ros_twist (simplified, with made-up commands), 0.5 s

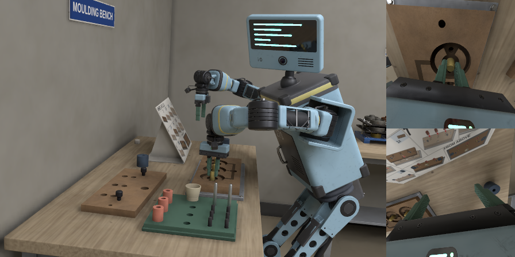R 421 -409 171, -1 1 -100, -37 -93 0, 110. L 443 140 36, 1 0 -100, 91 -42 1, 18. Base. Camera 742 1669 519, -13 -97 -19, -99 12 6

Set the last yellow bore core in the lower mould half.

right_twist: {linear: {x: 0.000, y: 0.000, z: 0.000}, angular: {x: 0.00, y: 0.00, z: 0.00}}
right_gripper: {position: 0.110}
left_twist: {linear: {x: -0.001, y: -0.001, z: -0.008}, angular: {x: 0.00, y: 0.00, z: 0.00}}
left_gripper: {position: 0.029}
cmd_vel: {linear: {x: 0.000, y: 0.000}, angular: {z: 0.000}}
